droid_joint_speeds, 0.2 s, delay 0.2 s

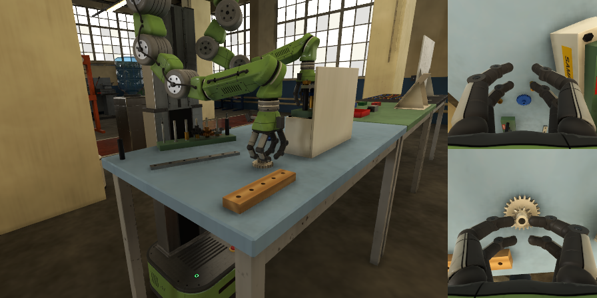R joints -14 -1 37 66 136 126 64, 499 -95 883, 0 0 -100, 10 100 0, 21, tips 19 -19 130, 18 18 130, -18 17 130, -18 -17 130. L joints 35 -38 87 62 122 145 -115, 365 397 1005, 0 0 -100, 92 -38 0, 30, tips 18 23 147, 18 -23 147, -18 -23 147, -18 23 147. Torso joints 808. Base. Camera 903 -686 1118, -68 68 -27, 71 70 -3

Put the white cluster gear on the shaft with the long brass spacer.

[0.00, 0.00, -0.02, 0.00, 0.02, -0.03, 0.02, 0.84, 0.000, 0.000, 0.000, 0.000, 0.000, 0.000, 0.000, 0.000, 0.000, 0.000, 0.000, 0.000, 0.00, 0.00, 0.00, 0.00, 0.00, 0.00, 0.00, 0.76, 0.000, 0.000, 0.000, 0.000, 0.000, 0.000, 0.000, 0.000, 0.000, 0.000, 0.000, 0.000, 0.000, 0.000, 0.000, 0.00]
